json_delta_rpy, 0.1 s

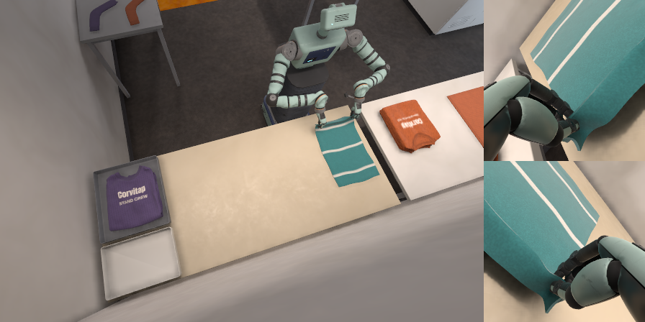R 526 -104 65, -1 0 -100, 100 8 -1, 0, tips 14 37 102, 18 49 105, 4 45 104. L 524 141 65, -1 0 -100, -100 6 1, 0, tips 15 -37 102, 17 -50 105, 3 -47 104. Base. Camera 1091 -862 1430, -32 12 -94, 29 96 3

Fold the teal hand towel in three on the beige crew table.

{"right": {"position": {"x": 3.2, "y": -0.3, "z": 3.3}, "rotation": {"roll": -0.1, "pitch": 0.5, "yaw": 0.0}}, "left": {"position": {"x": 3.2, "y": -0.2, "z": 3.4}, "rotation": {"roll": 0.0, "pitch": 0.5, "yaw": 0.0}}}
